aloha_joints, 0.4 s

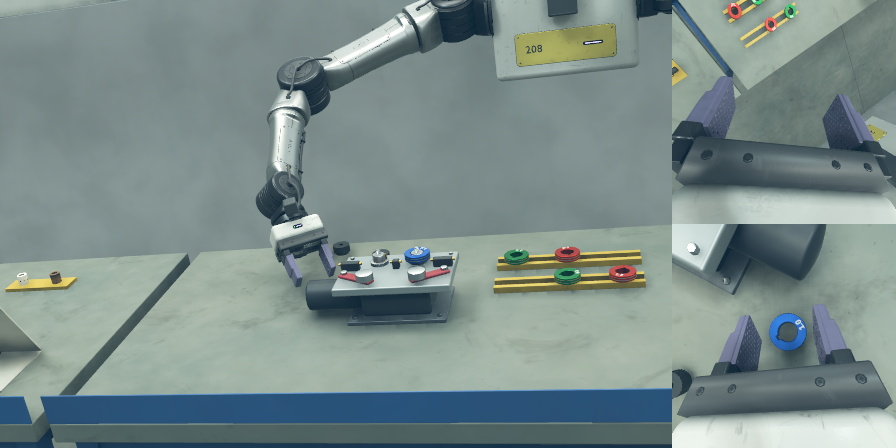R joints 65 62 -91 68 -45 29 -64, 623 -474 43, 61 43 -67, 57 -82 0, 56. L joints 91 41 -48 107 103 -99 -147, 475 154 477, 19 -47 -86, -65 -72 25, 94. Torso joints 409. Camera 2086 7 710, -90 -26 -35, -22 96 -16
[1.582, 0.707, -0.840, 1.874, 1.798, -1.732, -2.561, 1.00, 1.136, 1.083, -1.586, 1.186, -0.786, 0.502, -1.109, 0.59, 0.409]

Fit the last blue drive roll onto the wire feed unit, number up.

[1.582, 0.708, -0.840, 1.874, 1.798, -1.732, -2.561, 1.00, 1.091, 1.043, -1.555, 1.133, -0.763, 0.493, -1.159, 0.54, 0.409]
